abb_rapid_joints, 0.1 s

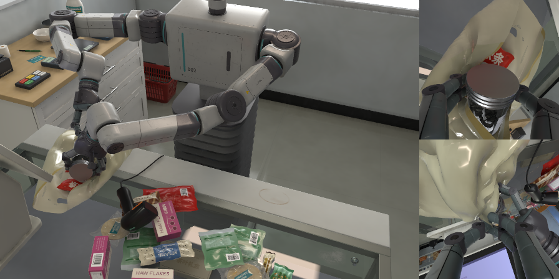R joints 90 76 -81 122 -116 52 151, 567 -250 1079, 72 22 -66, 0 95 31, 0, tips 0 -4 146, 12 6 147, -12 4 146. L joints 75 -16 -44 36 -123 80 -20, 625 -227 1003, 4 -46 -89, 51 -75 41, 55, tips 0 39 145, 12 -32 147, -12 -35 147. Torso joints 280. Camera 1291 410 1785, -75 -25 -61, -34 94 3
T_ROB_R: MoveAbsJ [89.6,76.4,-80.7,121.8,-116.3,52.3,151.5], vmax, fine, tool0;
T_ROB_R: g_MoveTo 0.0;
T_ROB_R: Set_thumb [0.0,-3.8,145.7];
T_ROB_R: Set_index [11.5,5.6,147.3];
T_ROB_R: Set_middle [-11.5,3.6,146.2];
T_ROB_L: MoveAbsJ [75.2,-15.7,-44.4,35.6,-123.4,80.2,-20.2], vmax, fine, tool0;
T_ROB_L: g_MoveTo 55.2;
T_ROB_L: Set_thumb [0.0,38.6,144.6];
T_ROB_L: Set_index [11.5,-32.3,146.6];
T_ROB_L: Set_middle [-11.5,-35.1,146.9];
Set_torso [280.2];

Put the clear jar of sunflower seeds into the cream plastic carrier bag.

T_ROB_R: MoveAbsJ [89.6,76.5,-80.7,121.8,-116.3,52.2,151.5], vmax, fine, tool0;
T_ROB_R: Set_thumb [0.0,28.1,123.7];
T_ROB_R: Set_index [11.5,-21.1,131.9];
T_ROB_R: Set_middle [-11.5,-20.3,132.3];
T_ROB_L: MoveAbsJ [75.2,-15.7,-44.3,35.6,-123.3,80.3,-20.3], vmax, fine, tool0;
T_ROB_L: g_MoveTo 78.3;
T_ROB_L: Set_thumb [0.0,50.7,145.6];
T_ROB_L: Set_index [11.5,-50.0,146.6];
T_ROB_L: Set_middle [-11.5,-49.7,146.9];
